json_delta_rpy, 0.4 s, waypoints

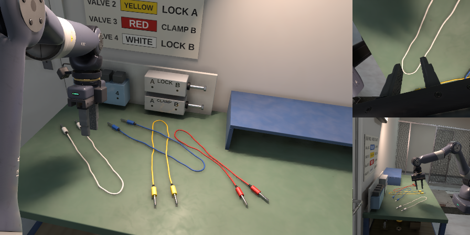R 542 97 129, -25 -5 -97, 97 -1 -25, 34. Base. Camera 33 -210 555, 82 13 -56, 19 -98 6

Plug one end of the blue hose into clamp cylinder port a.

{"arm": {"position": {"x": 110.1, "y": -24.8, "z": -25.8}, "rotation": {"roll": 21.9, "pitch": -7.0, "yaw": -13.1}}, "base": {"forward": -0.1, "left": -0.2, "turn_left": 0.0}}
